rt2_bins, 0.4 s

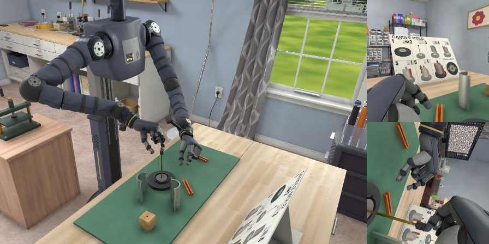R 497 -356 169, 68 -50 -54, 60 80 2, 13, tips 15 27 124, 15 66 125, 7 44 75, -10 40 66, -22 39 60. L 570 -256 74, 13 -78 -62, -85 24 -48, 14, tips 15 -26 124, 15 -67 126, 6 -44 74, -10 -40 66, -21 -39 60. Base. Camera 1048 -1184 814, -41 78 -47, 88 48 3

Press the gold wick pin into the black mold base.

0 128 128 130 128 128 128 222 128 128 128 128 128 128 128 128 128 128 128 128 128 128 128 128 128 128 128 128 128 217 128 128 128 128 128 128 128 128 128 128 128 128 128 128 128 128 128 128
